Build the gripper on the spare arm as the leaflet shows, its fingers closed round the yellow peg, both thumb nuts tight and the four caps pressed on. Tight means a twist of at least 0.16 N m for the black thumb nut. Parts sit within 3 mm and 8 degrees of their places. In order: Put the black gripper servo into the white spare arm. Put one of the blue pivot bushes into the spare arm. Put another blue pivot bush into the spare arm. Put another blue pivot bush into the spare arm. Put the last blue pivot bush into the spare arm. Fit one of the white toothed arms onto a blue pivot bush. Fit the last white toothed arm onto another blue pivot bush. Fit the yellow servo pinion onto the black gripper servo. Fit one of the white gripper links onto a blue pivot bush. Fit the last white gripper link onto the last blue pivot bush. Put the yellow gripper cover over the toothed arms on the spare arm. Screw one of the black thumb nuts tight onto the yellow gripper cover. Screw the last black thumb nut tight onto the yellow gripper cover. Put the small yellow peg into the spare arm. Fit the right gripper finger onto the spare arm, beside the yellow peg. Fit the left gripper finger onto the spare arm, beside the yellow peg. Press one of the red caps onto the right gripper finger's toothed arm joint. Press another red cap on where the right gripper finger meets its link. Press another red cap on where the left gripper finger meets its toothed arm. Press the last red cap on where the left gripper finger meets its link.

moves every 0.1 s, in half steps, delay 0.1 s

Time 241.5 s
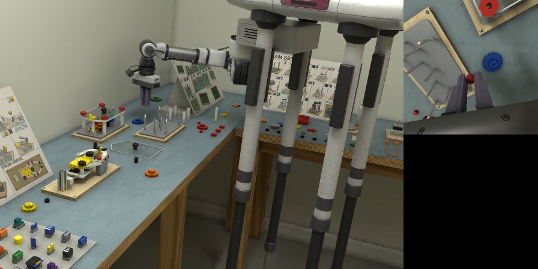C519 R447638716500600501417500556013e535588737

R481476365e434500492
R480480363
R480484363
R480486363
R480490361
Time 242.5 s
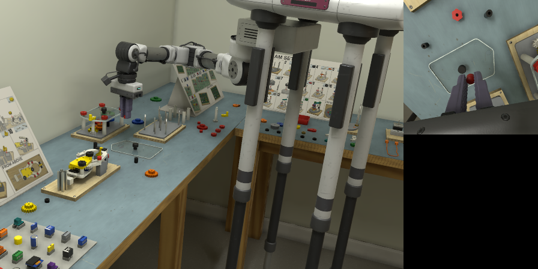C519 R438632646500600500417500556013e488586720

R480504363
R480508363
R480512363
R481518365
R483522378e436510397
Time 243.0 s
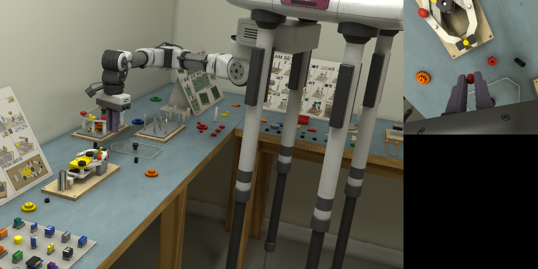C519 R433635612500600500417500556013e465585695

R485526395e451512410
R489532424500500502500e468516430
R493536458e484516460
R497530483e497516487
R499516496e500510498
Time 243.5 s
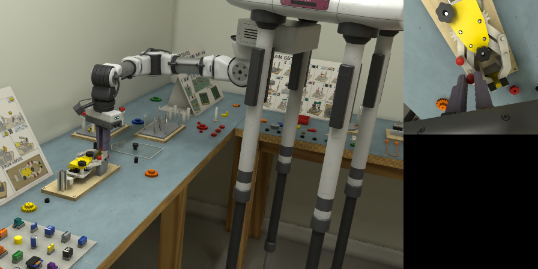C519 R431642595499600500417499556013e458589681

R500504500
hold
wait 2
R500504502
R500508502
R500510500
